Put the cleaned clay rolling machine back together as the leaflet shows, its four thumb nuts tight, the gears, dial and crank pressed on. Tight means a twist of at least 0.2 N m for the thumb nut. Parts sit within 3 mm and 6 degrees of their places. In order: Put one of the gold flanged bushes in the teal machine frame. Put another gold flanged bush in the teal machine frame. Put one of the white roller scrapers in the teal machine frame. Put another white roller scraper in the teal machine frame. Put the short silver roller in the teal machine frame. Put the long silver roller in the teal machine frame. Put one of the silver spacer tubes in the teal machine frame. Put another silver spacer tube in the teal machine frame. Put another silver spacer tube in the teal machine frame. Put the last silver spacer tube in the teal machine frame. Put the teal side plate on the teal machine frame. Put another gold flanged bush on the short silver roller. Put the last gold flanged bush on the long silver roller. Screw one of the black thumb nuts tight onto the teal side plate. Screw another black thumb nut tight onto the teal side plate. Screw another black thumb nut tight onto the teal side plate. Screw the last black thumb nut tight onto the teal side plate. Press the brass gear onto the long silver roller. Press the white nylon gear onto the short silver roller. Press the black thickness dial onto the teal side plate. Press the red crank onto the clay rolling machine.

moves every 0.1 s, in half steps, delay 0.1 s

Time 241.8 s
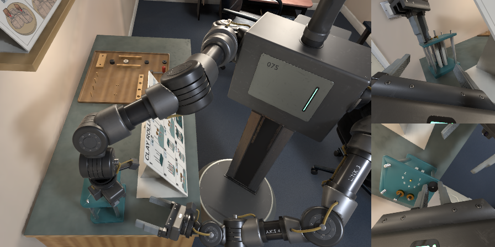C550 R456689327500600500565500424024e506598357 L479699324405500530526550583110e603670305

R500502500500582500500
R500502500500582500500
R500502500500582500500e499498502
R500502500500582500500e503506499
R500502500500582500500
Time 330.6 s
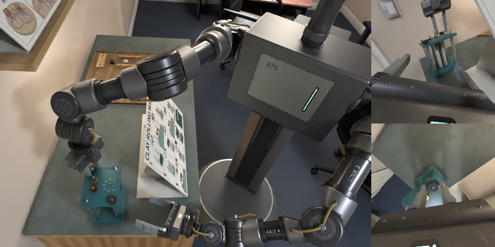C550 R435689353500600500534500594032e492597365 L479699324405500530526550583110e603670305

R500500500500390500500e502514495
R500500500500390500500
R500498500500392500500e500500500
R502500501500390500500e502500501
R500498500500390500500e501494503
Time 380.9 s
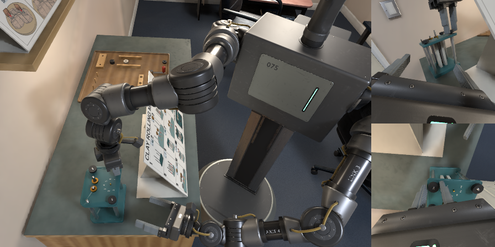C550 R454689354500600500543500410032e510596356 L479699324405500530526550583110e603670305

R500500500500418500500
R500500500500448500500
R500500500500474500500
Re499494502
hold
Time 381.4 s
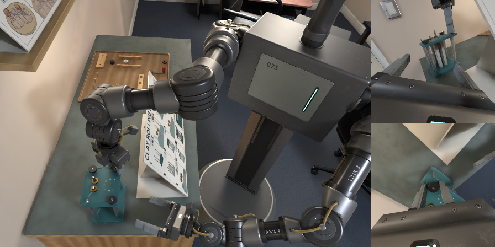C550 R454689354500600500582500443032e511600355 L479699324405500530526550583110e603670305

R502498501500502500468
hold
hold
R500500500
R500500500500502500500
R500502500500514500500
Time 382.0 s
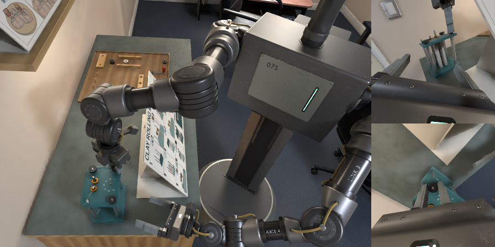C550 R454689354500600500582500443024e511598355 L479699324405500530526550583110e603670305

R498502499500532500500
R498502499500564500500
R498502499500592500500
R498502499500608500500e495478507
R498502499500612500500
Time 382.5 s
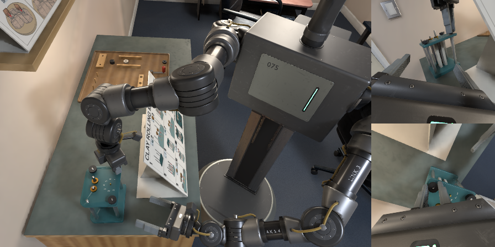C550 R454689354500600500552500415024e511597356 L479699324405500530526550583110e603670305

R497502501500610500500
R499502502500610500500e493476510
R499502502500612500500
R499502502500612500500
R499502502500610500500
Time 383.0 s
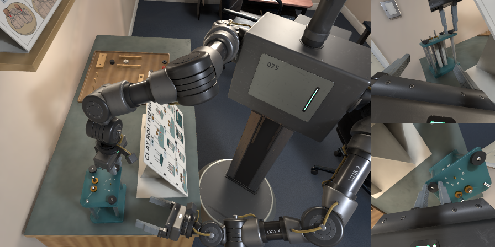C550 R454689354500600500457500410024e509591358 L479699324405500530526550583110e603670305

R499502502500610500500e488476512
R499502502498608499500
R499502502498610499500
R499502502500610500500
R499502502500612500500
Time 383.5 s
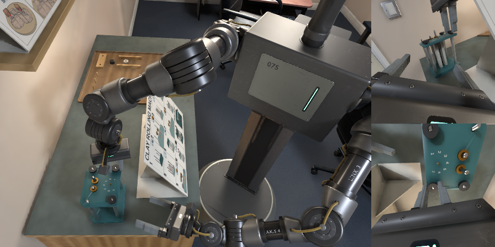C550 R454689354500600499401500484024e506585361 L479699324405500530526550583110e602670305

R501502503500612500500e495492507
R501502503500610500500
R501502503500608500500e500502500
R501502503500610500500
R501502503500610500500e502506496
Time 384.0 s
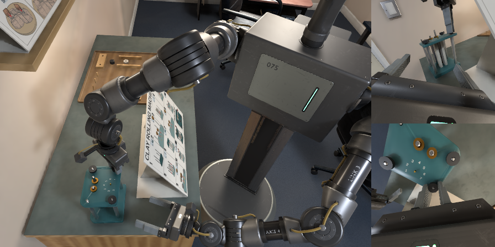C550 R454689354499600500433500574024e505583363 L479699324405500531526550583110e603670305

R501502503500610500500
R502502501500610500500e502504496
R502500501498610499500e500502500
R502500501498610499500e501506498
R502500501498610499500
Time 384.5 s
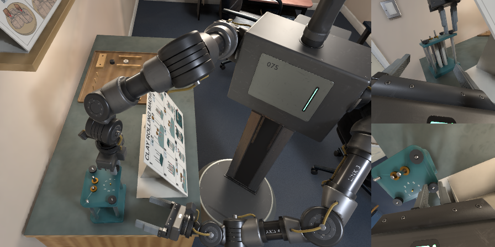C550 R454689354499600500524500597024e505583363 L479699324405500531526550583110e602670305

R502500501500610500500e498502499
R502500501500610500500e498502499
R502500501500610500500e502504496
R500500500498606499500
R501500498498582499500
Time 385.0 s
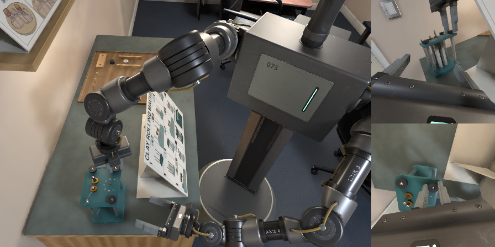C550 R454689354500600500594500534024e505583363 L479699324405500530526550583110e603670305

R501500498500554500500
R501500498500526500500
hold
hold
R501500498500498500514
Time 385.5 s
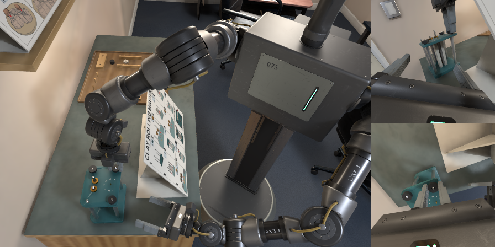C550 R454689354500600500600500491024e504581364 L479699324405500531526550583110e602670305

R501500498500498500508
hold
R500500500
hold
hold
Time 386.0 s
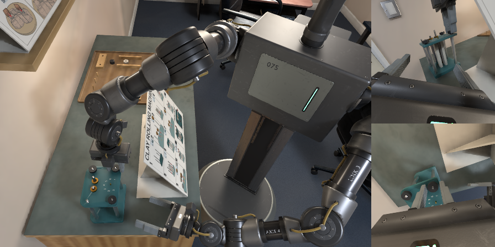C550 R454689354500600500600500492032e504581364 L479699324405500530526550583110e603670305

R499500502500498500500
R500500500500486500500
R500500500500468500500
R502500501500436500500
R499500502500408500500
R502500501500394500500
